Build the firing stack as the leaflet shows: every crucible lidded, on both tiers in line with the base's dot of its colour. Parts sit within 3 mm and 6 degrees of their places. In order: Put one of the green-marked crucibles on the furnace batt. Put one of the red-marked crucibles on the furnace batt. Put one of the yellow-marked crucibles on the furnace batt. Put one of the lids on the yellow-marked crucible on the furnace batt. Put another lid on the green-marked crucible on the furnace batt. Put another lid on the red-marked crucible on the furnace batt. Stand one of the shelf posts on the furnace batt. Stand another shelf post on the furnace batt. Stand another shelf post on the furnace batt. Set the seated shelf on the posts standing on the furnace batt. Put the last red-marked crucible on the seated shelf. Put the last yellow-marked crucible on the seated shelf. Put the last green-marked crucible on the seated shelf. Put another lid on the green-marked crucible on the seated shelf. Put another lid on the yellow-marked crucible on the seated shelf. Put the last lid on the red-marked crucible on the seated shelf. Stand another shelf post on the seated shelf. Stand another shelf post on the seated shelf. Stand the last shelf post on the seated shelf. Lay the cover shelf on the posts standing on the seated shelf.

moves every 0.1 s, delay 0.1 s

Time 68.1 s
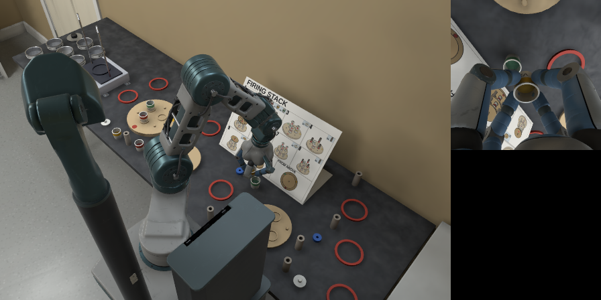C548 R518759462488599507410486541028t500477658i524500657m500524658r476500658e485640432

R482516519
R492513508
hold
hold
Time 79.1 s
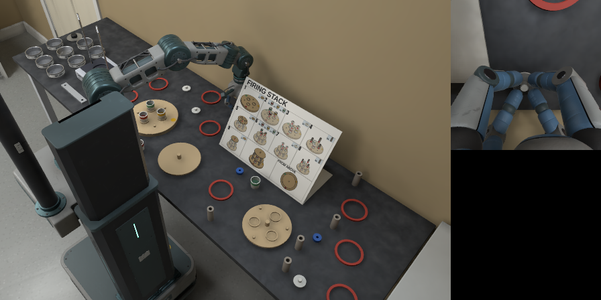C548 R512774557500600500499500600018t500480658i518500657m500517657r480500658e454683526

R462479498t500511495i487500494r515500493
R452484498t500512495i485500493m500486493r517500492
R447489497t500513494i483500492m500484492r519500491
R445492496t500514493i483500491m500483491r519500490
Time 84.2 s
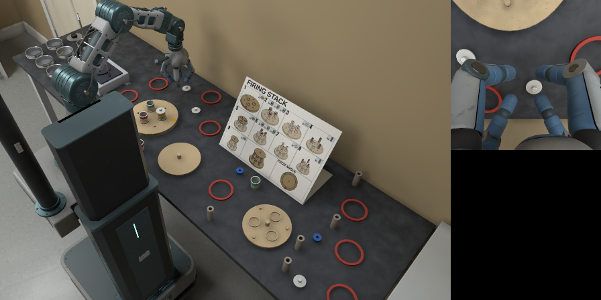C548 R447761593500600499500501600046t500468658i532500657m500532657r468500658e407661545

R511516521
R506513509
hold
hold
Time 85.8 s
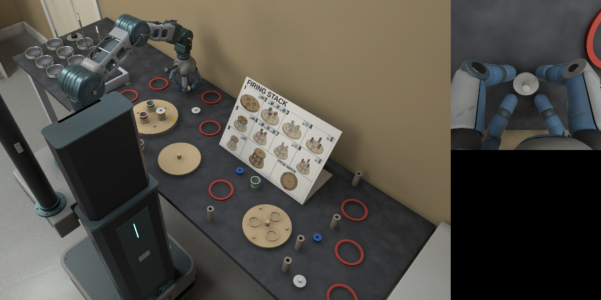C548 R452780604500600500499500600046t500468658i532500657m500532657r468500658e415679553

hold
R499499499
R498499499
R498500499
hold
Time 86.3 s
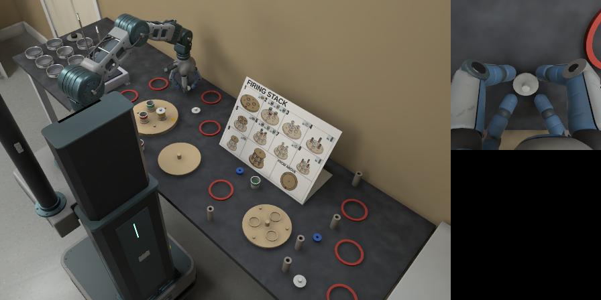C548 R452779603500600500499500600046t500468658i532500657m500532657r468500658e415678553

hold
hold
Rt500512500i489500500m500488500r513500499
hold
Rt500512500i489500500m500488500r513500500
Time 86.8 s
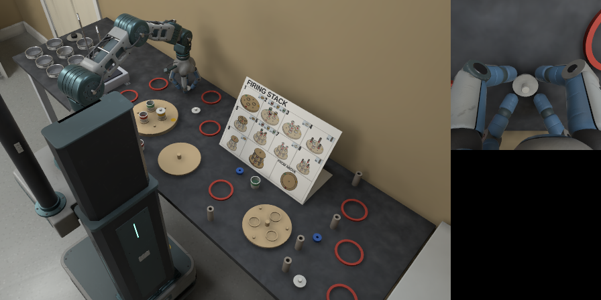C548 R452780603500600500499500600036t500473658i528500657m500528658r472500658e415678553

Rt500506500i488500500r506500500
Rt500504498i496500498m500494497r505500498
Rt500508497i491500496m500489495r510500495
Rt500508497i491500495m500489495r511500495
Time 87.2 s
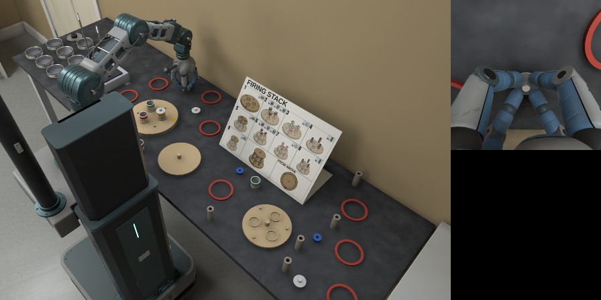C548 R452779603500600500499500600020t500481657i519500657m500520657r481500657e415678553

Rt500508497i490500495m500488495r512500495
Rt500509496i489500495m500486494r513500494
Rt500510495i487500494m500485493r514500493
R500500500t500511495i486500493m500484492r515500492
R500498500i485500492m500483491r517500491
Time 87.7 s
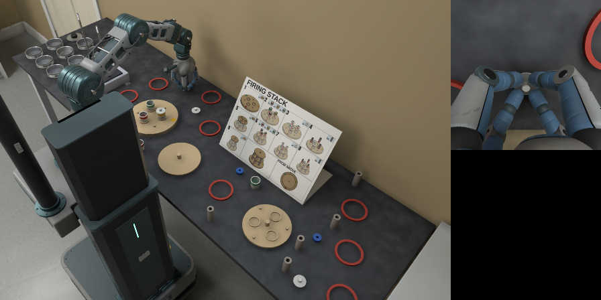C548 R452779603500600500499500600019t500481657i519500657m500519657r481500657e415678553

R500495500
R500492499
R497486496
R493479492
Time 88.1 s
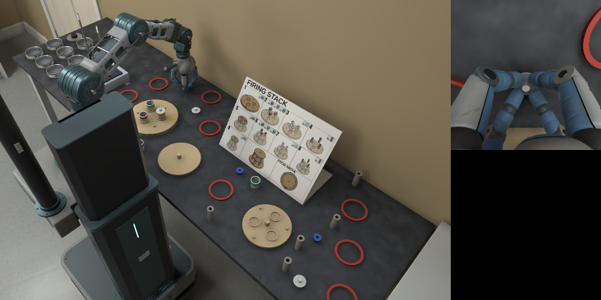C548 R452777603500600500499500600019t500481657i519500657m500519657r481500657e414677553

R485476484
R476479475
R470483468
R466486464
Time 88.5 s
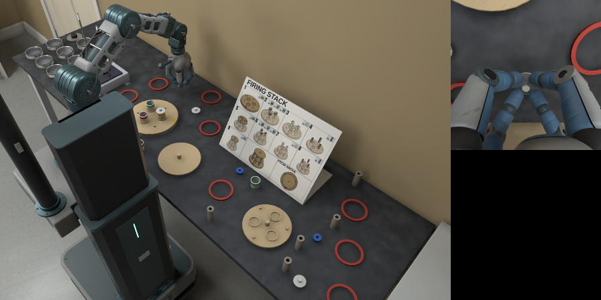C548 R446769597500600500499500600019t500481657i519500657m500519657r481500657e408665548

R465489463
R464490463
R465491463
R467491463
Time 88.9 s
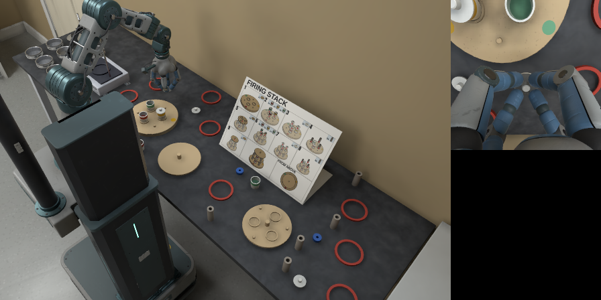C548 R431764581500600501499499600019t500482657i519500657m500519657r481500657e396652538

R470493467
R475497472
R482503480
R490508488
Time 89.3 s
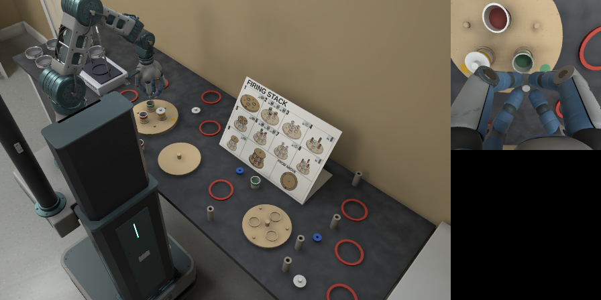C548 R419761567500600501499499600019t500482657i519500657m500520657r481500657e386644529

R496508494
hold
hold
hold
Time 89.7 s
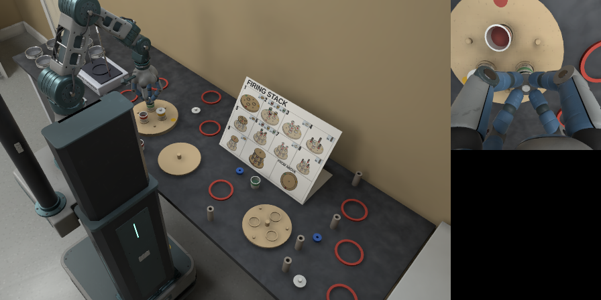C548 R416763564500600500499500600019t500482657i519500657m500520657r481500657e385644528

R501503500500501500500
R502506499
R501508499
R500507499
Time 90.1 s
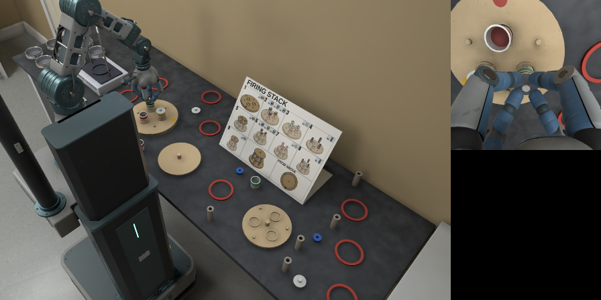C548 R416764564500600500500500600019t500482657i519500657m500520657r481500657e386644529

R499504499
hold
hold
Rt500509495i487500493m500485492r514500492
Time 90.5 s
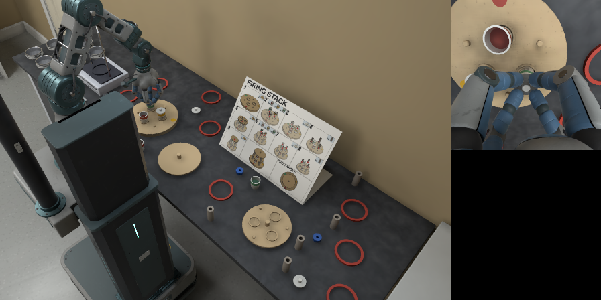C548 R416767563500600500500500600019t500482657i519500657m500520657r481500657e387645529

Rt500500498i497500497m500496497r503500497
Rt500490500i509500500m500508500r491500500
Rt500487501i513500501m500512501r487500501
Rt500487501i514500502m500514501r486500501
Ri508500501m500508500r492500500
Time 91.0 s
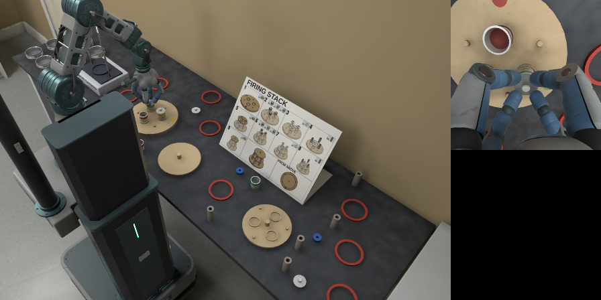C548 R416767563500600500500500600025t500477657i521500656m500521656r479500656e387645529

Rt500498500m500503500r497500500
hold
R500496501
R500489501
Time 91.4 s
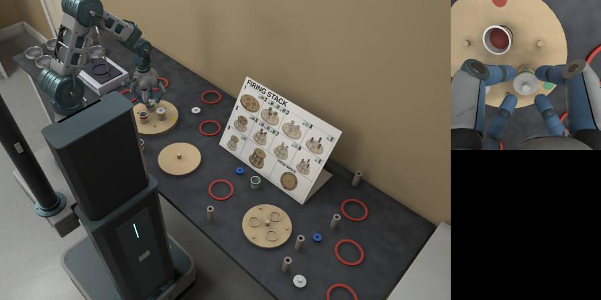C548 R416767563500600500500500600045t500468657i532500657m500532657r468500657e387645529

R498481501
R494477500
R484479500
R472485500
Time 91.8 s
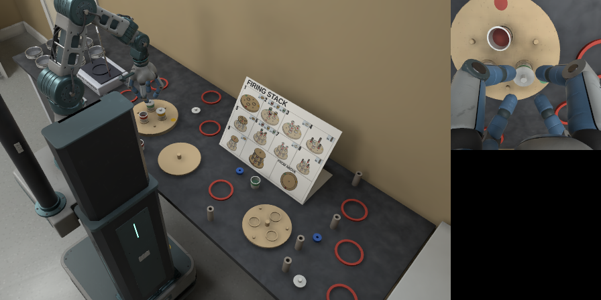C548 R414758564500600500500500600045t500468658i532500657m500532657r468500657e383642526

R461493500
R454501499
R451506500
R450508501
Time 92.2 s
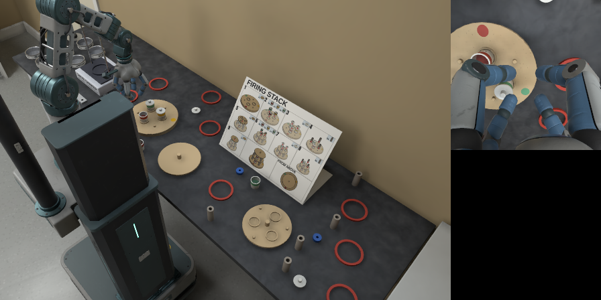C548 R397756563500600500500500600045t500468658i532500657m500532657r468500657e372639522

R448507500
R446507499
R447505498
R449504500
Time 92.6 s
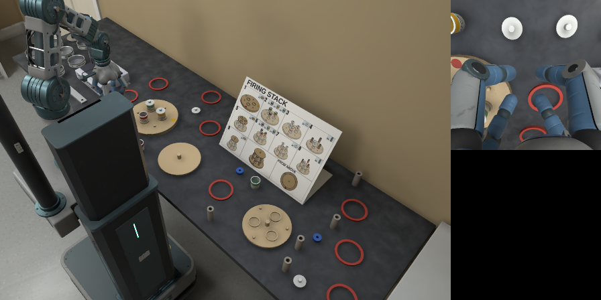C548 R375760563500600500500500600045t500468658i532500657m500532657r468500657e361639521

R451505500
R454509499
R463513498
R476515499
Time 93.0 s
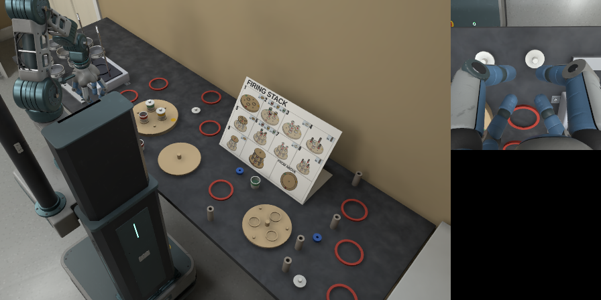C548 R355763563500600500500500600045t500468658i532500657m500532657r468500657e350639520

R489512500
R497506500
hold
R500500500
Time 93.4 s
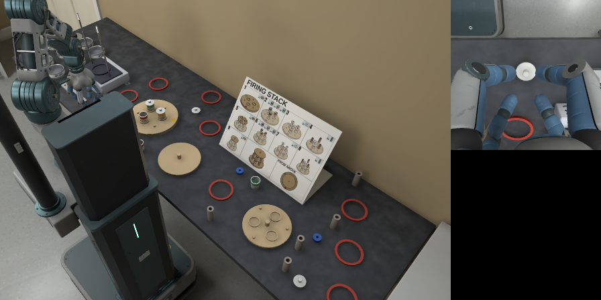C548 R350767563500600500500500600045t500468658i532500657m500532657r468500657e347642523

hold
R500504501
R500510501
R500519501
R500526501
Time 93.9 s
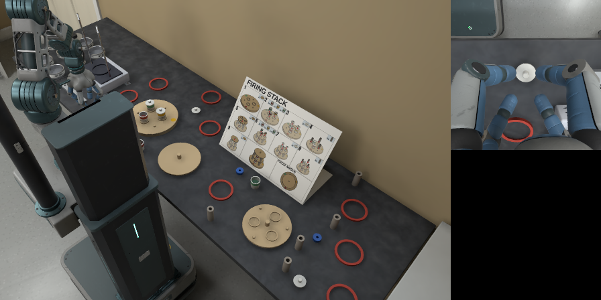C548 R350768563500600500500500600045t500468658i532500657m500532657r468500657e347643525

R500525501
R500519500
R500511499
hold
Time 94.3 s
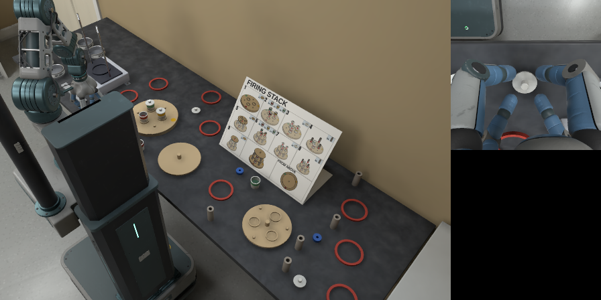C548 R350779563500600500500500600045t500468658i532500657m500532657r468500657e348648533

hold
R500500500
hold
Rt500512500i488500500m500488500r512500500
hold
Rt500513500i488500500m500488500r512500500
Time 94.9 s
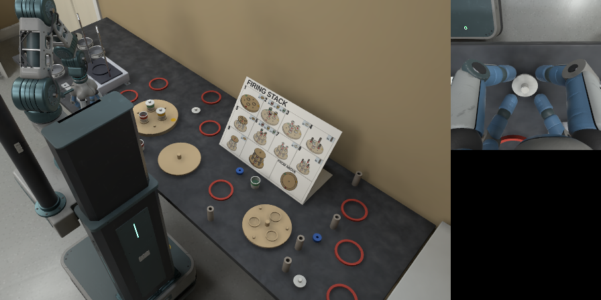C548 R350780563500600500500500600042t500470658i531500657m500530658r469500657e348649533

Rt500503499i498500499m500498499r502500499
Rt500505497i492500496m500492496r508500496
Ri492500495m500491494r508500495
hold
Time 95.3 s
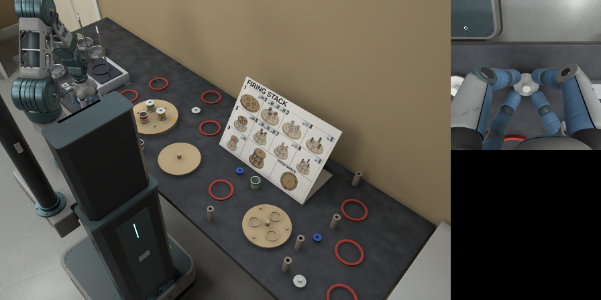C548 R350780563500600500500500600028t500478658i524500658m500524658r476500658e348649533

Rt500505498i493500497m500493497r507500497
Ri493500498m500493498r507500498
Rt500505498i492500497m500492497r508500497
R500500500i491500496m500491496r509500496
R499498500t500506497i490500495m500489495r510500495
